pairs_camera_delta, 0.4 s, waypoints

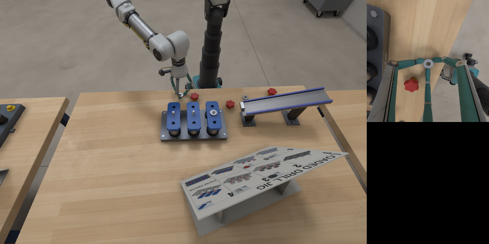R -15 -148 891, 3 54 84, 21 -82 53, 26, tips 0 -19 200, 18 10 200, -17 10 200. Base. Camera 679, -3 -54 -84

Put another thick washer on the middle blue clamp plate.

position x=+1 y=-12 z=-17 rotation rx=+0.1 ry=-0.2 rz=-0.4 grip=-17 thumb thumb_x=+0 thumb_y=+14 thumb_z=-5 index index_x=-18 index_y=-10 index_z=-7 middle middle_x=+17 middle_y=-10 middle_z=-7 | base forward=+0 left=+0 turn_left=+0.0
